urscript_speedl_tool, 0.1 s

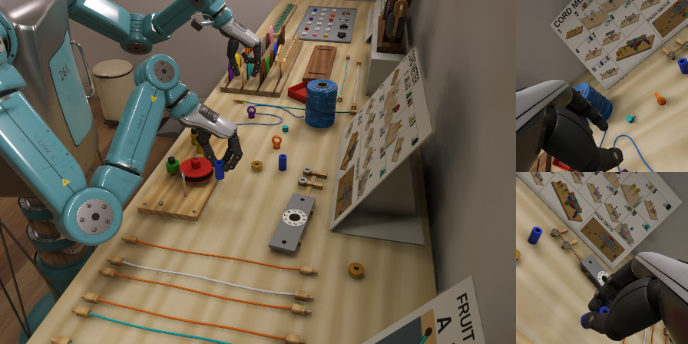R -84 518 746, 0 100 1, 99 0 -16, 6, tips 16 35 124, 21 51 124, 4 61 126. L -38 468 1100, 0 100 0, -99 0 12, 17, tips 15 -25 124, 15 -69 126, 7 -44 74. Base. Camera 643, -1 59 81, 100 1 0

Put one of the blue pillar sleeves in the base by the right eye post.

speedl(in_tool([-0.004, -0.113, -0.032, 0.00, 0.00, 0.00]), a=5) # right
rq_move(255) # right
set_thumb([-0.005, -0.009, 0.000]) # right
set_index([0.001, 0.010, 0.010]) # right
set_middle([0.000, 0.000, 0.000]) # right
speedl(in_tool([0.000, 0.000, 0.000, 0.00, 0.00, 0.00]), a=5) # left
rq_move(212) # left
set_thumb([0.000, 0.000, 0.000]) # left
set_index([0.000, 0.000, 0.000]) # left
set_middle([0.000, 0.000, 0.000]) # left
set_base([0.000, 0.000, 0.00])
